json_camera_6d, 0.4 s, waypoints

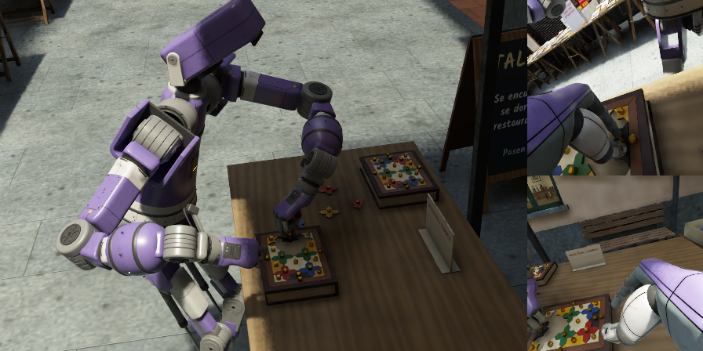R -27 179 1505, 23 23 94, 97 5 -25, 15, tips 15 26 124, 15 68 125, 6 44 74, -10 40 66. L 72 160 1803, 9 85 51, 88 -31 36, 1, tips 15 -35 125, 16 -58 126, 7 -44 68, -10 -41 61. Base. Camera 1135, -9 -85 -51
{"right": {"position": [-0.027, 0.179, 1.505], "rotation": [0.106, -0.971, 0.216, 0.967, 0.051, -0.248], "gripper": 0.015, "thumb": [0.015, 0.026, 0.124], "index": [0.015, 0.068, 0.125], "middle": [0.006, 0.044, 0.074], "ring": [-0.010, 0.040, 0.066]}, "left": {"position": [0.072, 0.160, 1.803], "rotation": [-0.465, -0.421, 0.779, 0.881, -0.309, 0.360], "gripper": 0.001, "thumb": [0.015, -0.035, 0.125], "index": [0.016, -0.058, 0.126], "middle": [0.007, -0.044, 0.068], "ring": [-0.010, -0.041, 0.061]}, "base": [0.000, 0.000, 0.000]}

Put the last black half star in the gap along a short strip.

{"right": {"position": [-0.027, 0.179, 1.505], "rotation": [0.106, -0.971, 0.216, 0.967, 0.051, -0.248], "gripper": 0.014, "thumb": [0.015, 0.026, 0.124], "index": [0.015, 0.068, 0.125], "middle": [0.006, 0.044, 0.074], "ring": [-0.010, 0.040, 0.065]}, "left": {"position": [0.072, 0.161, 1.804], "rotation": [-0.466, -0.421, 0.779, 0.880, -0.309, 0.360], "gripper": 0.000, "thumb": [0.016, -0.040, 0.123], "index": [0.017, -0.052, 0.125], "middle": [0.007, -0.044, 0.068], "ring": [-0.010, -0.041, 0.061]}, "base": [0.000, 0.000, 0.000]}
